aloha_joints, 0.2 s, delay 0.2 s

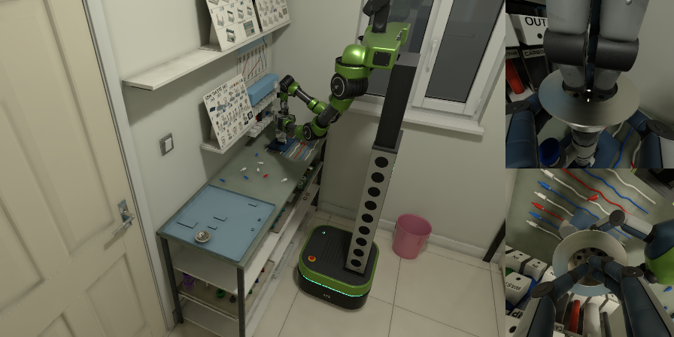R joints 5 18 101 -30 -90 -138, 589 -324 1038, 0 0 -100, -57 82 0, 1, tips 0 -10 145, 12 6 146, -12 9 147. L joints -38 27 52 84 -51 5, 585 -321 1000, 62 -74 -26, -76 -65 0, 69, tips 0 42 145, 12 -45 147, -12 -44 147. Torso joints 737. Base. Camera -169 1647 1980, 37 -74 -56, -89 -45 0
[-0.670, 0.472, 0.905, 1.469, -0.896, 0.082, 0.55, 0.000, 0.042, 0.145, 0.012, -0.045, 0.147, -0.012, -0.044, 0.147, 0.092, 0.306, 1.760, -0.516, -1.569, -2.408, 0.00, 0.000, -0.010, 0.145, 0.012, 0.006, 0.146, -0.012, 0.009, 0.147, 0.737, 0.000, 0.000, 0.000]

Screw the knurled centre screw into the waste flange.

[-0.670, 0.471, 0.906, 1.468, -0.896, 0.082, 0.43, 0.000, 0.025, 0.142, 0.012, -0.029, 0.146, -0.012, -0.030, 0.146, 0.092, 0.301, 1.749, -0.516, -1.555, -2.399, 0.00, 0.000, -0.003, 0.142, 0.012, 0.001, 0.144, -0.012, 0.002, 0.143, 0.738, 0.000, 0.000, 0.000]
